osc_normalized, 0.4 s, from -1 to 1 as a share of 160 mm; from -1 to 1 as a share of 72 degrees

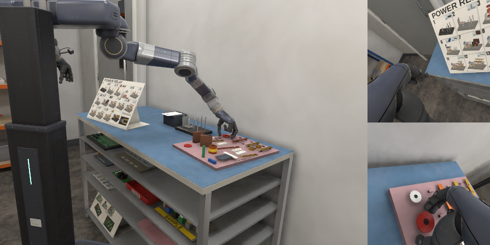R 442 -679 29, 1 3 -100, -9 -99 -3, 49, tips 15 15 124, 24 78 126, 7 78 125, -10 40 66, -21 39 59. L 463 269 266, 0 0 -100, -99 -10 0, 96, tips 15 12 123, 21 -106 124, 4 -106 125, -13 -107 122, -28 -104 102. Base. Camera -900 -672 428, 95 16 -25, 18 -98 4

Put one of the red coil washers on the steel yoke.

[0.004, 0.001, -0.003, -0.003, 0.000, 0.005, 0.29, -0.001, 0.046, -0.003, 0.001, -0.063, 0.001, 0.000, -0.054, 0.000, 0.000, 0.000, 0.000, 0.000, 0.000, 0.000, 0.000, 0.000, 0.000, 0.000, 0.000, 0.000, -1.00, 0.000, 0.000, 0.000, 0.000, 0.000, 0.000, 0.000, 0.000, 0.000, 0.000, 0.000, 0.000, 0.000, 0.000, 0.000, 0.000, 0.000, 0.000]
